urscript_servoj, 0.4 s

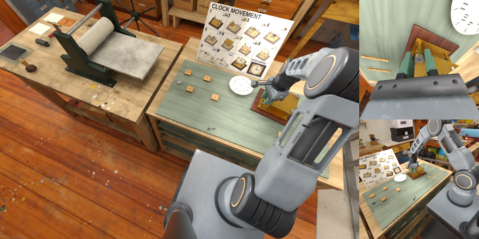R joints 4 39 97 0 44 60, 544 -32 102, 0 0 -100, 90 44 0, 26. Torso joints 522. Base. Camera -3 191 729, 40 17 -90, 39 -92 0
servoj([0.0650, 0.6829, 1.6891, -0.0014, 0.7709, 1.0456])
rq_move(185)
set_torso([0.522])
set_base([0.000, 0.000, 0.0000])

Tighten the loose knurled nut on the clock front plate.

servoj([0.0644, 0.6830, 1.6902, -0.0026, 0.7681, 0.0875])
set_base([0.000, 0.000, 0.0001])
